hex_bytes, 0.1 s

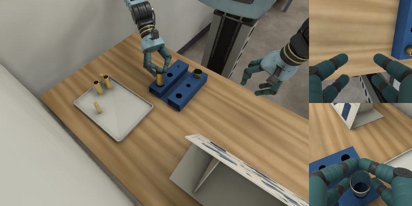R 8 465 461, 30 62 -72, -92 0 -39, 0, tips 19 -10 127, 19 5 125, -19 22 131, -19 -22 131. L 311 437 364, -20 97 16, -74 -26 62, 36, tips 19 27 132, 19 -26 131, -19 -26 131, -19 26 132. Base. Camera 594, -3 83 56, 100 3 0

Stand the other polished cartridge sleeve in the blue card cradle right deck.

7E8801814800800800FFF800800800800800800800800800800800800800800800800800800ACC800800800800800800800800800800800800800800800
